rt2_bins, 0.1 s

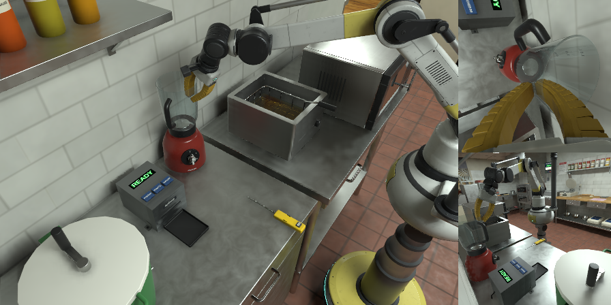R 792 331 1227, 48 -1 -88, 88 0 48, 4. Camera 109 992 1838, 46 -58 -68, -79 -62 -1

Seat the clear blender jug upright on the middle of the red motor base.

0 127 129 126 128 128 128 255
